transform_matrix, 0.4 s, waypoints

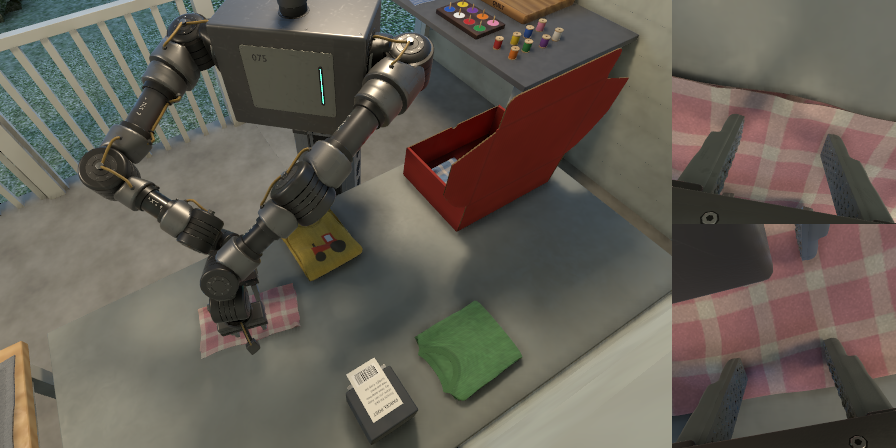R 513 -69 803, 25 14 -96, 50 -87 0, 60. L 581 -27 803, -10 -6 -99, 50 -86 0, 60. Base. Camera 866 322 1777, -55 -18 -82, -25 97 -5
right matrix: 0.831 0.497 0.252 0.513 0.477 -0.868 0.139 -0.069 0.288 0.004 -0.958 0.803; gripper: 0.060
left matrix: 0.858 0.505 -0.096 0.581 0.501 -0.863 -0.059 -0.027 -0.113 0.003 -0.994 0.803; gripper: 0.060
base: 0.000 0.000 0.000

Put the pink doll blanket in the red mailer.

right matrix: 0.830 0.497 0.252 0.513 0.477 -0.868 0.139 -0.069 0.288 0.005 -0.958 0.798
left matrix: 0.858 0.505 -0.094 0.580 0.501 -0.863 -0.060 -0.027 -0.112 0.004 -0.994 0.796
